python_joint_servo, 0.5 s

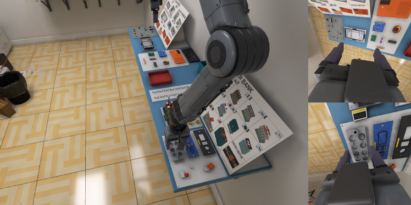R joints -26 58 -66 87 7 -26 5, -39 -385 863, 0 0 -100, 94 -35 0, 63. L joints -24 29 -12 125 5 -90 -7, 325 329 1114, 20 30 -93, -41 -84 -35, 94. Torso joints 756. Base. Camera -364 -709 1622, 37 57 -73, 83 -55 0
right.servo_j([-0.462, 1.004, -1.159, 1.517, 0.119, -0.445, 0.090])
right.gripper.move(0.063)
left.servo_j([-0.415, 0.505, -0.203, 2.183, 0.093, -1.573, -0.131])
left.gripper.move(0.094)
torso.move(0.756)
base.move(0.000, 0.000, 0.000)

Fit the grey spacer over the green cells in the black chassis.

right.servo_j([-0.439, 0.947, -1.158, 1.429, 0.103, -0.414, 0.081])
